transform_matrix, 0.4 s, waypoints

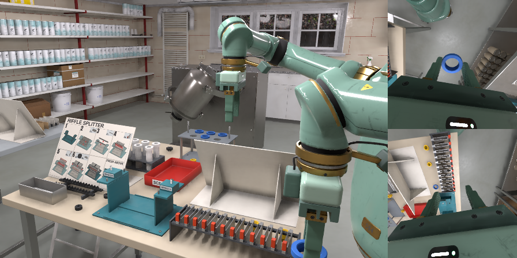R 401 -271 456, 0 0 -100, 42 91 0, 62. L 388 200 373, 0 0 -100, 42 91 0, 48. Base. Camera 603 591 663, -11 -96 -27, -99 11 1
right matrix: -0.907 0.422 -0.004 0.401 0.422 0.907 0.005 -0.271 0.005 0.003 -1.000 0.456; gripper: 0.062
left matrix: -0.907 0.421 0.001 0.388 0.421 0.907 -0.003 0.200 -0.002 -0.002 -1.000 0.373; gripper: 0.048
base: 0.000 0.000 0.000

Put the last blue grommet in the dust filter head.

right matrix: -0.787 0.617 0.000 0.425 0.617 0.787 -0.001 -0.403 -0.001 -0.001 -1.000 0.382; gripper: 0.064
left gripper: 0.043
base: 0.000 0.000 0.001
